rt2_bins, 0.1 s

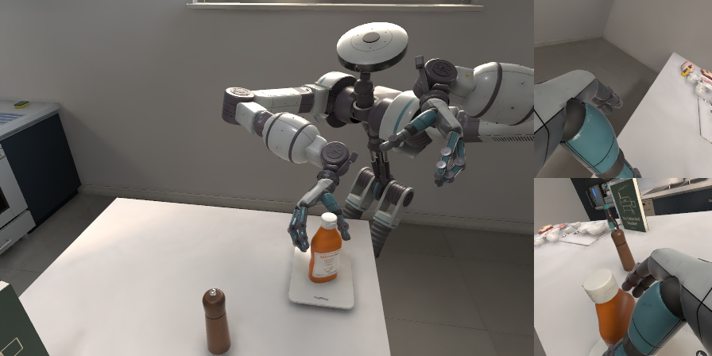R 637 350 146, 24 73 -64, 95 -31 0, 98, tips 21 -2 153, 29 117 155, 5 117 155. L 511 468 390, 81 -8 -59, -4 -100 8, 119, tips 21 13 152, 30 -130 154, 6 -130 154. Camera 1162 819 728, -51 -70 -50, -81 59 0

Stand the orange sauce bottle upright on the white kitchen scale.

0 125 119 138 128 128 128 44 128 128 128 128 128 128 128 128 128 128 128 128 128 128 128 0 128 128 128 128 128 128 128 128 128
